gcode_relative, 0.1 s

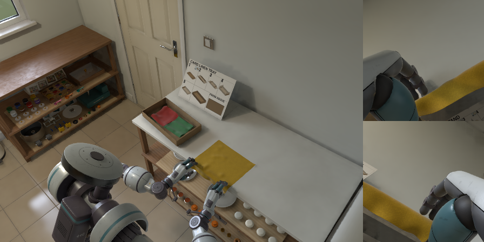R 706 -230 782, 92 10 -37, 36 4 93, 55, tips 22 20 153, 30 95 154, 6 96 154. L 698 -7 786, 89 -2 -46, -46 1 -89, 51, tips 22 -22 153, 30 -93 155, 6 -92 155. Base. Camera -57 -802 2293, 47 53 -71, 71 -70 -6

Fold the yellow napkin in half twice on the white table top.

T1 G91 G1 X0.6 Y0.0 Z0.9 A0.1 B-0.8 C0.0 S46.6
T1 M100 (index) 0.0 -0.9 0.0
T1 M100 (middle) 0.0 -1.2 0.0
T2 G91 G1 X0.8 Y-0.4 Z1.2 A-0.1 B-0.6 C0.0 S42.5
T2 M100 (thumb) 0.0 -1.2 0.0
T2 M100 (index) 0.0 1.8 0.0
T2 M100 (middle) 0.0 1.5 0.0
